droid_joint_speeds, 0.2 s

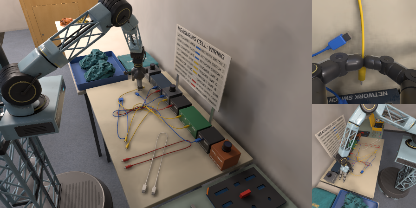R joints -20 60 28 93 -42 38 -17, 607 457 25, 0 0 -100, 5 100 0, 0, tips 0 -13 158, 30 116 164, 0 8 160, -30 118 163. Torso joints 605. Base. Camera 413 -843 909, 19 76 -62, 97 -23 1

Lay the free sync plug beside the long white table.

[0.01, -0.05, 0.02, 0.02, 0.03, 0.03, -0.01, 1.00, 0.000, 0.006, -0.004, 0.000, -0.023, 0.013, 0.000, -0.014, -0.008, 0.000, -0.028, 0.019, 0.000, 0.000, 0.000, 0.00]
